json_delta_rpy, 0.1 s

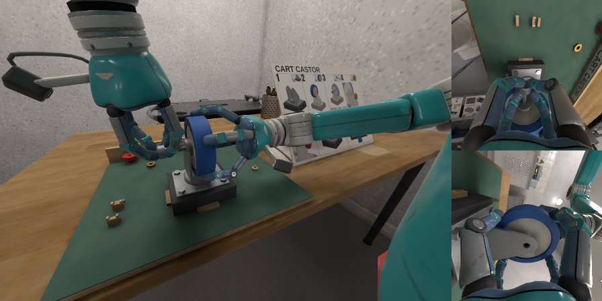R 352 -190 122, 30 95 0, 46 -14 87, 94, tips 0 -54 123, 53 0 123, 0 53 123, -54 0 123. L 376 -123 128, 12 -16 -98, 87 50 2, 14, tips 0 11 123, 12 0 122, 0 -16 123, -15 0 122. Base. Head -41 26. Camera 147 -61 227, 68 -59 -43, -66 -75 0

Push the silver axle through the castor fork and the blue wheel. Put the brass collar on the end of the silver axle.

{"right": {"grip": 0.63, "index": {"index_x": 0.9, "index_y": 0.0, "index_z": 0.0}}, "left": {"position": {"x": -1.1, "y": -2.3, "z": 0.0}, "grip": 0.00}}
